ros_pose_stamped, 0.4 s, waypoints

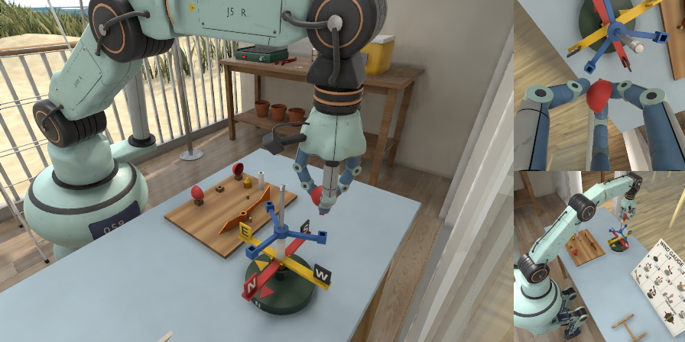R 606 113 973, -3 5 -100, -50 86 6, 18, tips 0 -21 146, 11 9 144, -12 10 143. Base. Camera 758 -238 1240, -55 66 -51, 78 63 -2
pose: {position: {x: 0.6060, y: 0.1130, z: 0.9734}, orientation: {x: 0.259, y: -0.966, z: -0.026, w: 0.008}}
gripper: {position: 0.0178}
thumb: {thumb_x: 0.0000, thumb_y: -0.0210, thumb_z: 0.1462}
index: {index_x: 0.0108, index_y: 0.0093, index_z: 0.1436}
middle: {middle_x: -0.0120, middle_y: 0.0095, middle_z: 0.1432}
base: {forward: 0.0000, left: 0.0000, turn_left: 0.000}

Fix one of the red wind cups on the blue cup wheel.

pose: {position: {x: 0.6140, y: 0.1078, z: 0.9601}, orientation: {x: 0.259, y: -0.966, z: -0.024, w: 0.005}}
gripper: {position: 0.0027}
thumb: {thumb_x: 0.0000, thumb_y: -0.0144, thumb_z: 0.1435}
index: {index_x: 0.0105, index_y: 0.0065, index_z: 0.1430}
middle: {middle_x: -0.0118, middle_y: 0.0069, middle_z: 0.1427}
base: {forward: 0.0000, left: 0.0002, turn_left: 0.000}
